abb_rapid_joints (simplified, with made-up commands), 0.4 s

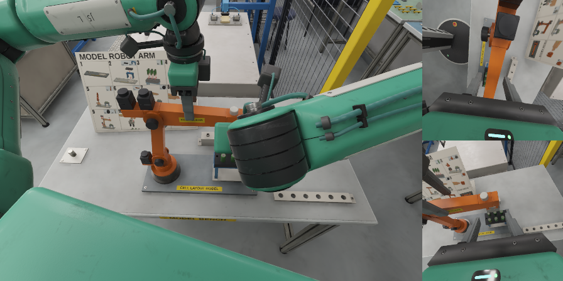R joints 103 11 -88 137 60 -100 109, 403 42 302, 67 18 -71, 26 -97 0, 58. L joints 102 46 -82 125 -73 99 6, 437 167 318, 0 0 -100, 97 26 0, 50. Torso joints 660. Base. Head 17 52. Camera 127 23 624, 59 18 -79, 29 -96 0
T_ROB_R: MoveAbsJ [102.6,11.4,-88.0,137.3,59.7,-99.6,109.2], v10, fine, tool0;
T_ROB_R: g_MoveTo 58.1;
T_ROB_L: MoveAbsJ [102.1,45.7,-81.5,124.8,-73.4,99.0,6.2], v10, fine, tool0;
T_ROB_L: g_MoveTo 49.7;
Set_torso [660.0];
Set_base [0.0,0.0,0.0];
Set_head [17.0,51.9];

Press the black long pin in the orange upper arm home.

T_ROB_R: MoveAbsJ [102.5,11.4,-88.0,137.3,59.7,-99.6,109.1], v10, fine, tool0;
T_ROB_L: MoveAbsJ [106.7,44.4,-77.7,121.1,-67.1,103.8,5.8], v150, fine, tool0;
Set_head [16.9,51.9];
